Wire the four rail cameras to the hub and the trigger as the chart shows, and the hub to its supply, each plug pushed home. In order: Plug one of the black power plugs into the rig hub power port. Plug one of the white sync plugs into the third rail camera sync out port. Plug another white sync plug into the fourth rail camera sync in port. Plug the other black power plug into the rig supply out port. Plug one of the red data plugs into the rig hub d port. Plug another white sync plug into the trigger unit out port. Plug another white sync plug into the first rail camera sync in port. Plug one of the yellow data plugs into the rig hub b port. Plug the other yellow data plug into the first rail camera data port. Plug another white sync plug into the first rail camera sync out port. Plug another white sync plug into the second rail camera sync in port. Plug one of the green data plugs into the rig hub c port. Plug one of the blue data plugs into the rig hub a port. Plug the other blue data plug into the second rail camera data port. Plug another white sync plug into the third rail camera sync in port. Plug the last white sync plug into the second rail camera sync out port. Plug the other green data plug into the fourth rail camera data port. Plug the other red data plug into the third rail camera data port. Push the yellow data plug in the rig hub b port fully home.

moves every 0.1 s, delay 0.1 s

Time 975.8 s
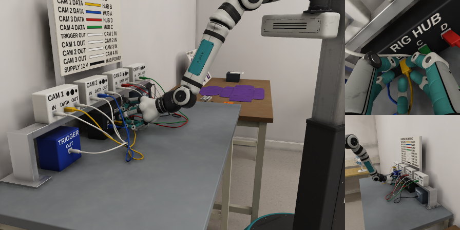C517 R453586519411538526536593489029t500478646i522492646m513518646r487518646l479493647e562477522

R500504501t500504501i497501501m498497501r502497501l503501501
R499502501t500504501m498498501r502498501l503501501
R498499501t500505500i497501500m497497500r503497500l504501500
R497497502t500504500i495502500m497496500r503496500l504501500
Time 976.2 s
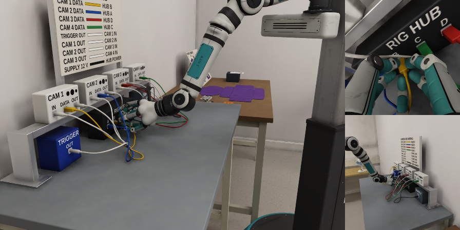C517 R452589519411538526536593489022t500481647i519494647m511516647r489515647l482494647e563481523

R497497502t500503498i496501498m498496498r502497498l504501498
R495497502t500506497i492503496m495492496r506493496l509503496
R493496503t500501500i499501501m499498500r502498500l501500500
R492496503i501500502m498499501
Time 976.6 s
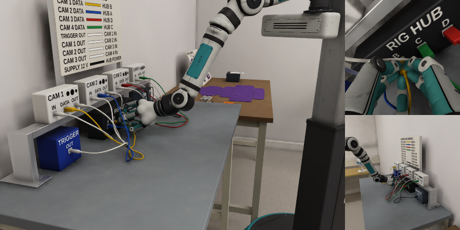C517 R452589519411538526537592489014t500487645i513495645m510512646r490512646l487496645e563481523

R491496504l497499502
R490496505m497499500l499500501
Rm496498500
Rr502499500
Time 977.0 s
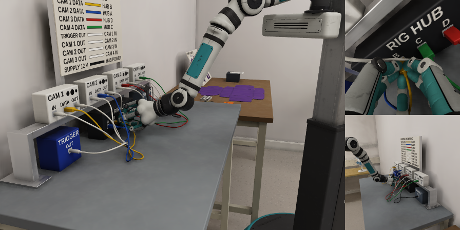C517 R452589519412539526538592489015t500486647i514496646m510513647r491512647l486495647e563481523

R492496504
R495496503m496498499
R498496502t500498500i502499500m497499499r502500499l499499499
R500495502t500495500i505498500m499503499r500503499l495498500
R501494502t500498500i501500500m498500499r502501499l499500500
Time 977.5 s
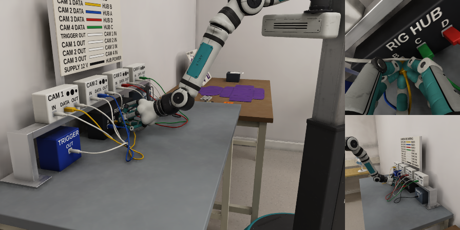C517 R452588519412539526537592489015t500486647i514495646m509512647r490512647l486496647e562480523

R502493501t500497500i504499500m500502498r500503499l496499500
R504493500t500494500i506498501m503504499r498505499l494498500
R504494500t500493500i507498500m505505498r497506498l493498500
hold
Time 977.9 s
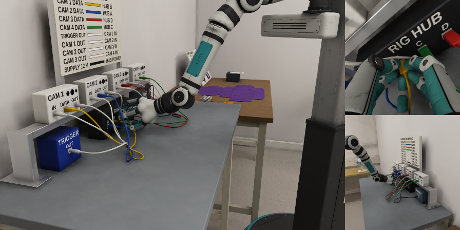C517 R452586519411538526536593489023t500481646i518494646m510516646r489517647l482494646e562478523

Ri503499500m503502500r498502500
Rm501501501r499500501
R502498500m501500501
R510491496
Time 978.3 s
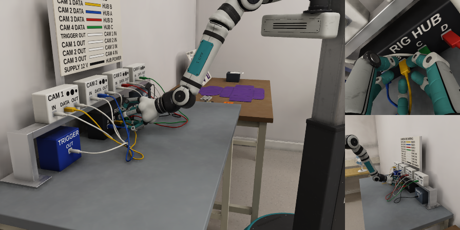C517 R453586519411538526536593489033t500476646i523493646m514520646r486521646l477493647e562477523

R517485491
R520486486
R520492484
R522494481
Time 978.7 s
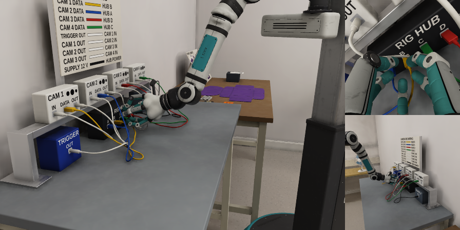C517 R458582515411538526536593489033t500476646i523493646m515520646r486520646l477493647e563470519

R525493479500500499500
R530494480
R533494483500500498500
R538495485499500497500
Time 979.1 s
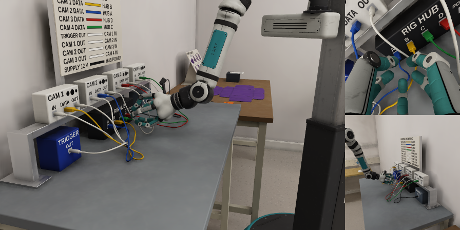C517 R469579507411538525537592489033t500476646i523493646m515520646r486520646l477493647e566464512

R542493485499500497500t500498500i502499500m501501500r499501500l498499500
R545487487499500495500t500497500i503499500m502502500r498502500l497499500
R544478489498500492500t500498500i502499500m501501500r499501500l498499500
R537466495496501489500t500496500i504499500m502503500r497503500l496499500
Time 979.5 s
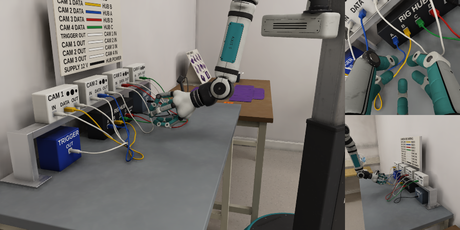C517 R487576500413544525542590488036t500474646i524492646m515521646r485521646l476492647e571453505

R529458500496501486500t500498500i502500500m501501500r499501500l498499500
R522454503496500485500t500496500i504499500m503504500r497504500l496498500
R518456505496500485500t500499500i501499500m501502500r499501500l499499500
R514466504496500488500t500496500i504498500m503504500r497504500l496499500
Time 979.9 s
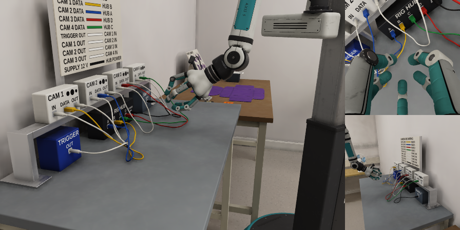C517 R500561499423560522557580483042t500471646i527491646m517523646r483523646l472491647e579428506

R510478502498500492500t500499500i502499500m501501500r499501500l498500500
R506487501499501495500t500495500i505499500m502504500r497504500l495499500
R503492500t500493500i507498500m504506500r496506500l493498500
R502495501t500490500i509497500m506508500r494508500l491497500
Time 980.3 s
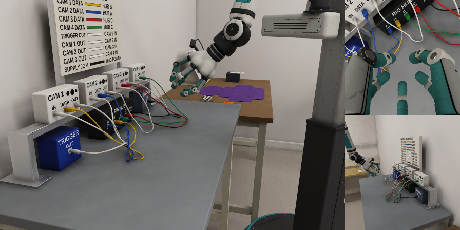C517 R505550499431570520567571480049t500468647i531490646m519526646r481526646l469490647e585414512

Rt500489500i510497500m507509500r494509500l489496500
R501499501t500489500i511496500m507509500r493509500l489496500
hold
Rr497504500
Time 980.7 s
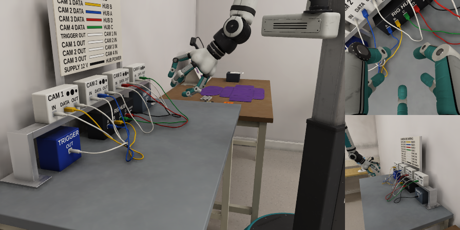C517 R506549499432570520567571480073t500455647i542486647m526536646r474536647l458486647e585413512

hold
hold
hold
hold
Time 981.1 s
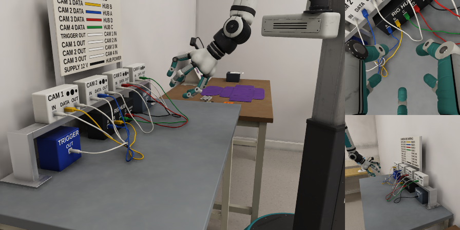C517 R506549499432570520567571480082t500451647i546485647m529539646r471539647l454485647e585414512

hold
hold
hold
hold
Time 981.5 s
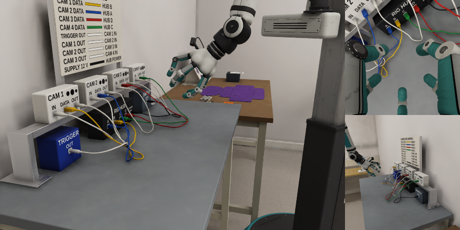C517 R506550499432570520567571480082t500451647i547485647m529539646r471539647l453485647e585414512

done
